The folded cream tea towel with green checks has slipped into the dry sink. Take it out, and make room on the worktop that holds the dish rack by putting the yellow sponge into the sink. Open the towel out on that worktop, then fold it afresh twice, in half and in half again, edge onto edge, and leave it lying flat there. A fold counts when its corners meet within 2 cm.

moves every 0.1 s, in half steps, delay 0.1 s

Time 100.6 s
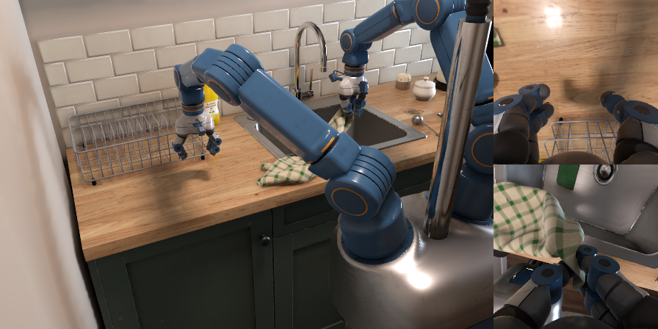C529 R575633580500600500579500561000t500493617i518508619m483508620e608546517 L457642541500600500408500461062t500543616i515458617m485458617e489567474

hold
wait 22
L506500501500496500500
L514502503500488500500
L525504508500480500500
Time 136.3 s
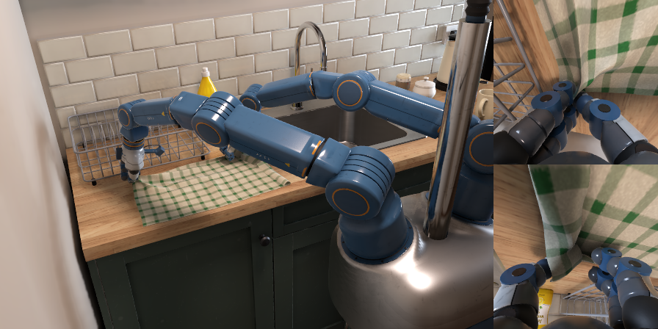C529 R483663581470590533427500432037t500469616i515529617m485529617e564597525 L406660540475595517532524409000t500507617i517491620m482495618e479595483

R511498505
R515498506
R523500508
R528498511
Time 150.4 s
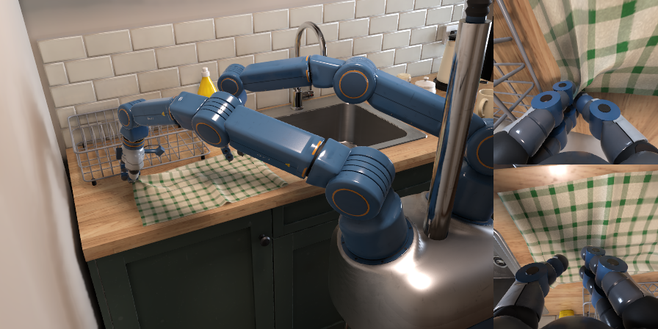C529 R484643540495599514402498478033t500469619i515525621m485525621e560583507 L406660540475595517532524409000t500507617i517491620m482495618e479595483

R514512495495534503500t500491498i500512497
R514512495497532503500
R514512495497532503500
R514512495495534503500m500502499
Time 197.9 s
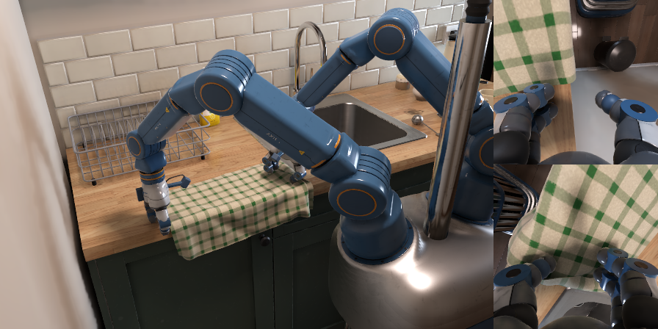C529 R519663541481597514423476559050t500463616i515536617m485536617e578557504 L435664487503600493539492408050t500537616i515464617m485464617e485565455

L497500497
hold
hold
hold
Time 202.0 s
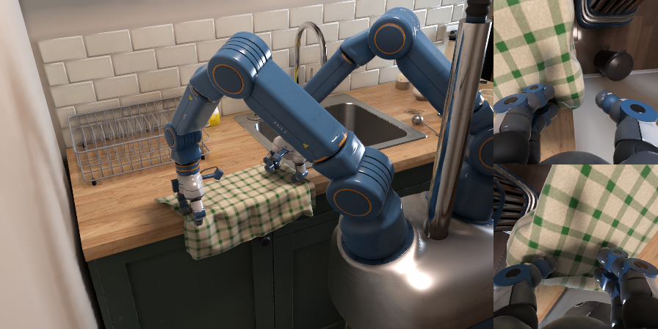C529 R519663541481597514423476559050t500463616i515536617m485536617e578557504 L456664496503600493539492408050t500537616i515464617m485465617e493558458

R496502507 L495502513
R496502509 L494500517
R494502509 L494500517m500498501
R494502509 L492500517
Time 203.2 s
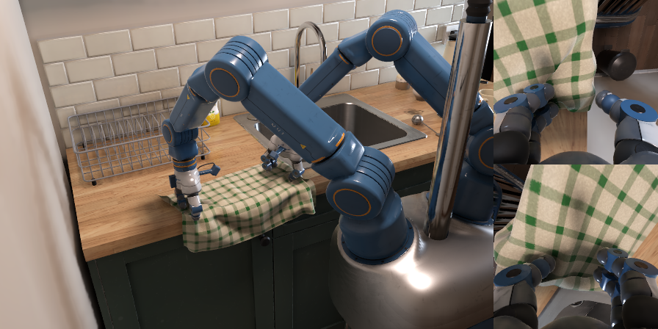C529 R518663544481597514423477559051t500462616i515536617m485536617e577559506 L454664502503600493539492408050t500537616i515465617m485465617e491560461

hold
hold
Lm499496501
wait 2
Rt500500499
R498502500
R497494497 Lm499496500
R491482494t500499500
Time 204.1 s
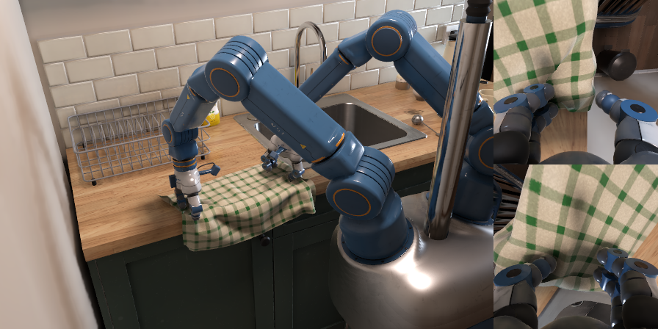C529 R517663544481597514423477559050t500463616i515536617m485536617e577559505 L454664502503600493539492408050t500537616i515465617m485465618e491560461

R484470490499502504500
R479466485497504505500
R473474477489510510500
R468486472484514515500 Lm500498501
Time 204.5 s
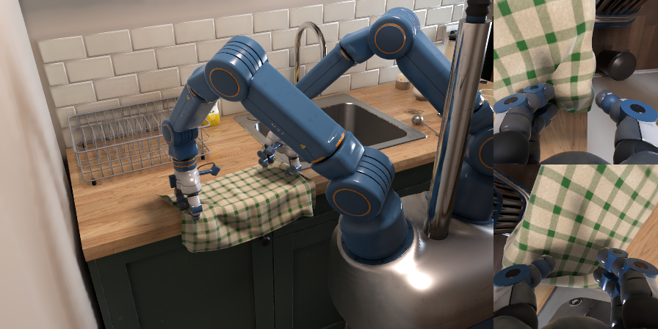C529 R514657541478597512425475561051t500463616i515536617m485536617e579557504 L454664502503600493539492408051t500537616i515465617m484463617e491560461

R464496469479516518500
R463502466477518519500 Lm500499501
R465502467477518517500
R465502467475516517500
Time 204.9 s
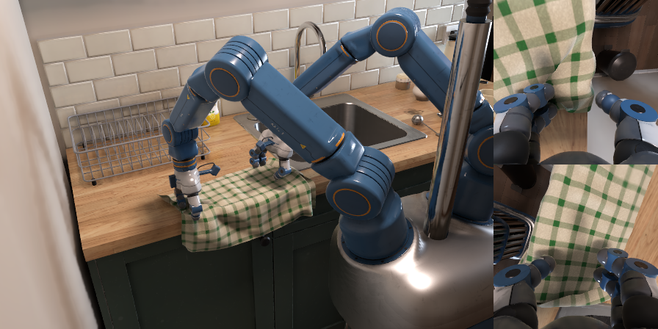C529 R506656533467594501437477574051t500463616i515536617m485536617e580558508 L454664502503600493539492408050t500537616i515465617m484463617e491560461

R465504467473516518500
R465504467473518516500 Lm500499501
R465502467473518516500
R463502466473516516500
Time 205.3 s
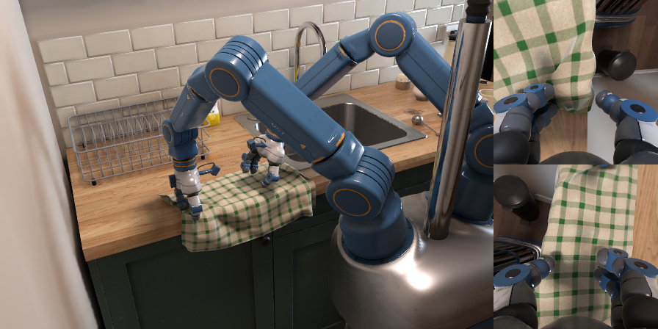C529 R498657526454588488450486586051t500463616i515536617m485536617e580561515 L454664502503600493539492408050t500537616i515465617m484464618e491560461

R466504469474514514500
R470508472477512511500
R476512480485508509500 Lm501499500
R481518487493504504500
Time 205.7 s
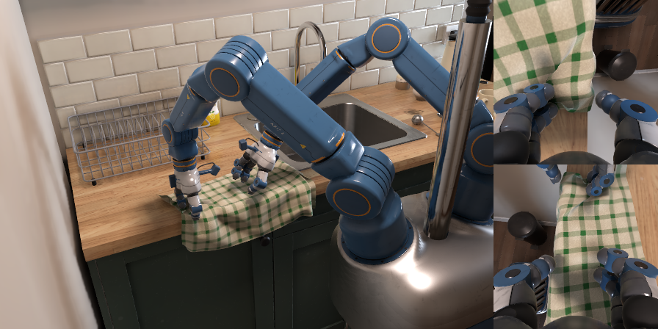C529 R490658519445580478461498592051t500463616i515536617m485536617e580567522 L454664502503600493539492408050t500537616i515465617m485464618e491560461

R486522490496502501500
R491522494498500501500
R494516499
R496510499
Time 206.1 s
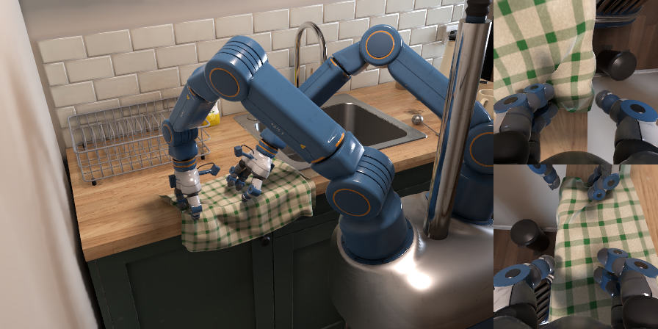C529 R488663518443579476462500592051t500463616i515536617m485536617e578571524 L454664502503600493539492408050t500537616i515465617m485464617e491560461

R497504497
Lm500499500
Lm500500501
Lm500500501
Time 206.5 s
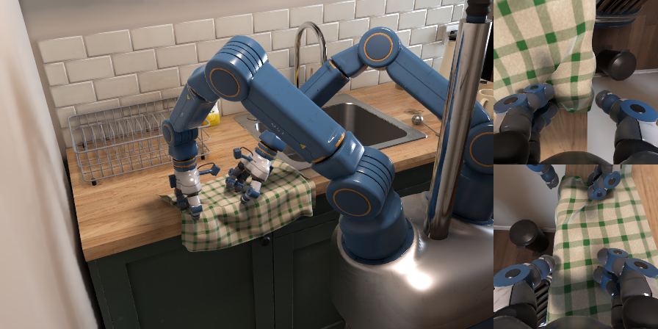C529 R487663518443579476462500592050t500463616i515536617m486535617e577571524 L454664502503600493539492408050t500537616i515465617m485464618e491560461

L500502500
R499502504 L497502505
R496502509m498501500 L495502511m500499500
R492502515m498502501 L493502521m500499500
R489502518 L489502528m500498500
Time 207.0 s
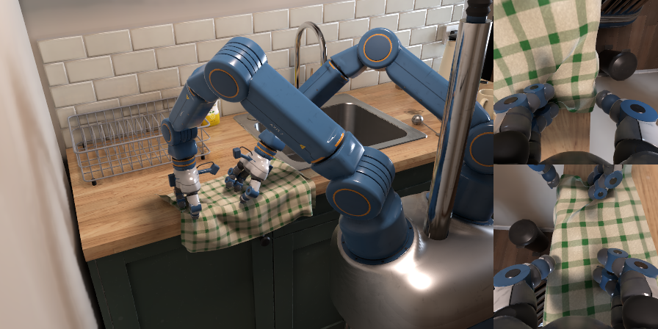C529 R486663519443579476461500592050t500463616i515536617m486534617e577572524 L453664504503600493539492408049t500537616i515465617m485465618e491561462

R489502520 L487502530
R490502522 L487502528e487518511
R490502522m497504501 L489502528m500497500
R488504522 L487502528
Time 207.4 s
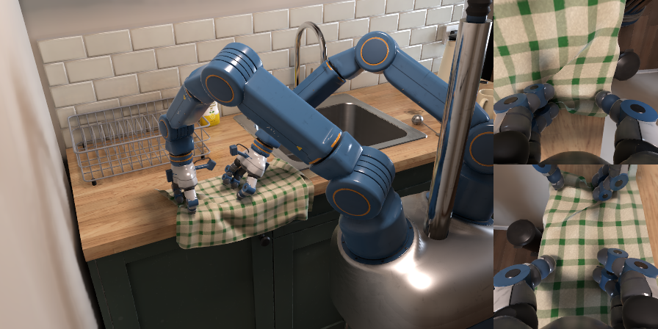C529 R484663524443579476461500592050t500463616i515536617m486534617e575574525 L450665511503600493539492408049t500537616i515465617m485466617e488565466

R488504522m497504501 L489500530
R490504522m497505501 L489500530
R491502518 L490502524m499497501
R495502513m496506501 L492502517
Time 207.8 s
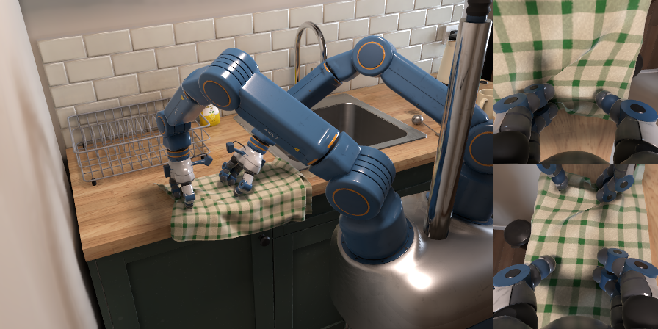C529 R482663528443579476461500592050t500463616i515536617m486535617e574577525 L448665517503600493539492408050t500537616i515465617m485464617e486569470

hold
R499504504
hold
hold
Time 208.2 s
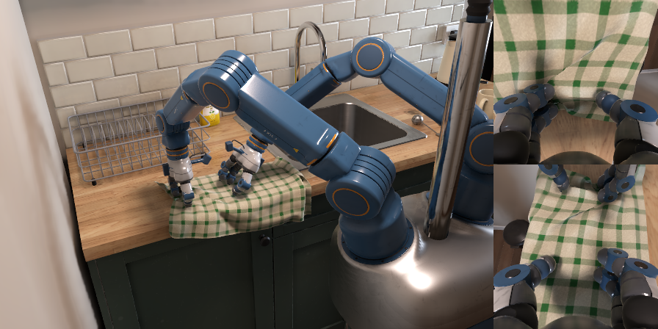C529 R481663529443579476461500592050t500463616i515536617m485535617e574577525 L447664518503600493539492408050t500537616i515465617m484464617e486569470

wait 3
Lm500497501
Rm496505501
hold
hold
R510494502
R526484502
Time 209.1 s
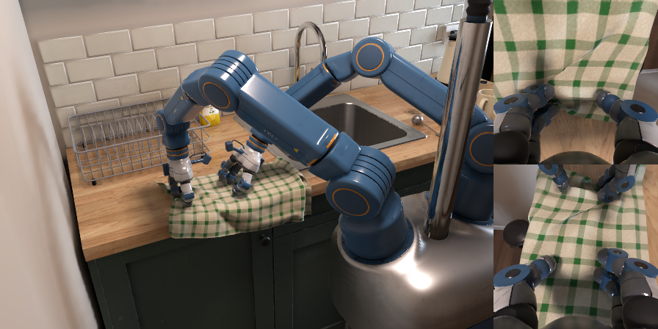C529 R481663529443579476461500592051t500463616i515536617m485536617e574577525 L447664518503600493539492408050t500537616i515465617m485464617e486569470

R552480496m499502501 Lm500498501
R577482490m502498500
R592488487m503496499
R598496487
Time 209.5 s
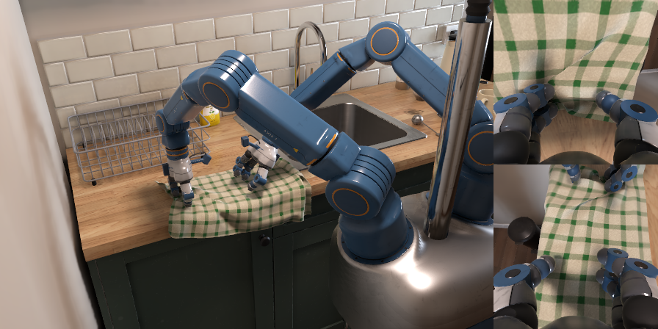C529 R498659528443579476462500592052t500463616i515536617m483538618e587567530 L447664518503600493539492408050t500537616i515465617m485464617e486569470

R585506488 L500502500
R564512493
R539518499
R519520505
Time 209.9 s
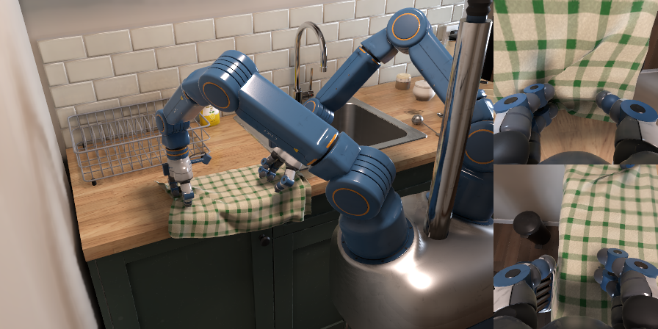C529 R512662526443579476462500592051t500463616i515536617m484536617e598564535 L447664518503600493539492408050t500537616i515465617m485464618e486569470

R502514507 L496502501
R491506510 L491502504
R484504515 L486502505m500497501
R477502517 L482502508
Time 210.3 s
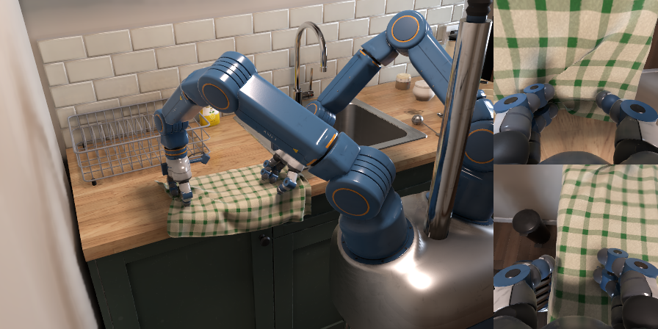C529 R512663529443579476461500592050t500463616i515536617m486534617e597566536 L445664519503600493539492408050t500537616i515465617m485464618e486571471

R475502519m499502501 L480502507
R473502518 L478502507
R473502518m499503501 L477502509
R474502521 L477502509m499498500
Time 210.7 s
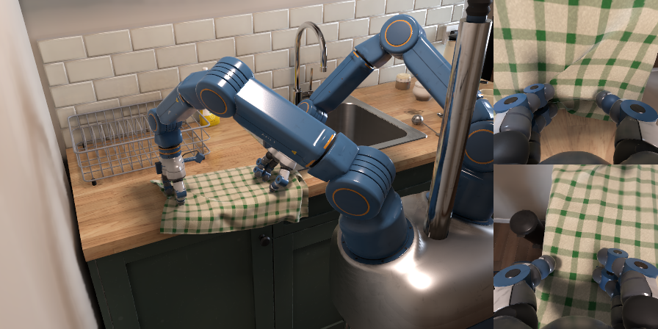C529 R507664532443579476461500592050t500463616i515536617m486534617e594568536 L441664521503600493539492408050t500537616i515465617m486464618e484573473

R474502521m498504501 L478504507
R475502519 L478502507
R475502519e476510490 L478502507
R475502519m497504502e476512490 L480502507
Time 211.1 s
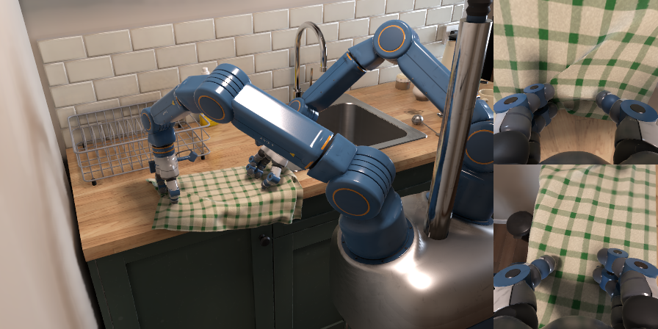C529 R501664537443579476461500592050t500463616i515536617m486534617e588571534 L436664523503600493538492408050t500537616i515465617m485464617e482578475

R478502515m497505502e484514498 L482502506
R485502511 L486502505m499499500
Li500499501
R498504501
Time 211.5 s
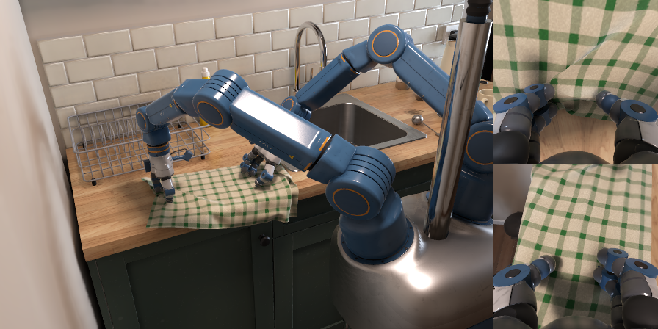C529 R497663539443579476461500592050t500463616i515536617m486535618e586573534 L433664524503600493539492408050t500537616i515465617m485464617e482581477

Rm497505501 Lm498499500
hold
Rm496505501
hold
Li499498500
Lm500500501
R500502502t500498500i500502500m496508500
R499496504t500494500i500506500m496513500
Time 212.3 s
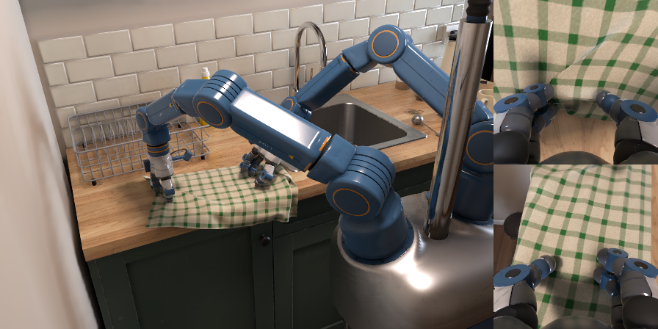C529 R497663539443579476461500592050t500463616i515536617m485535618e586573534 L433664524503600493538492408051t500537616i515464618m484463617e482581477

R500488508m496513500
R499480514501502494500m498511499 Li500499500
R498476518503502488500m502501499
R498484518505504481500m503496500
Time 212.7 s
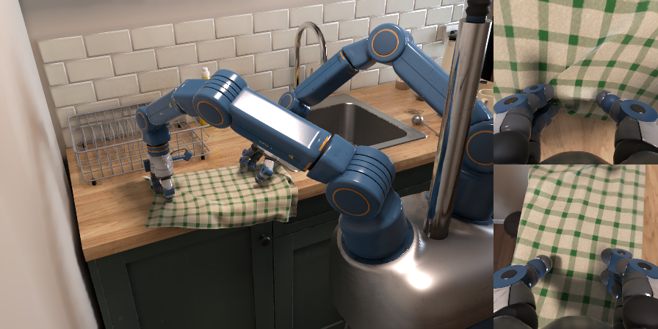C529 R497660542445581477462500593064t500457616i515541617m482547617e586571532 L433664524503600493539492408050t500537616i515464617m484464618e482581476

R497496522509506473500
R494500523510508469500m502496500
R492502523510508467500
R493504521512508468500 Lm500500499
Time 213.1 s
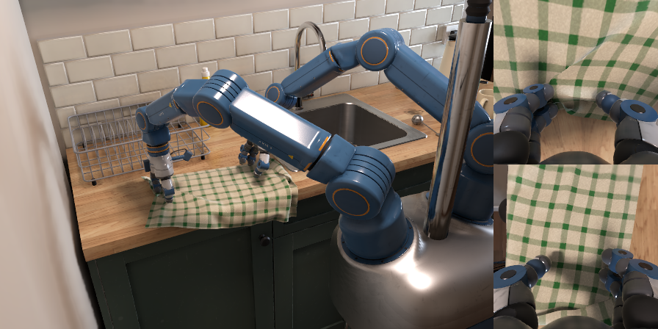C529 R496659547462591484467502594063t500457616i515541617m485543617e577571523 L433664524503600493539492408050t500537616i515464617m485464618e482581476

R495504521512510468500m500499500
R494502523514510468500
R494504523513508470500
R495508519511508474500 Li501500500
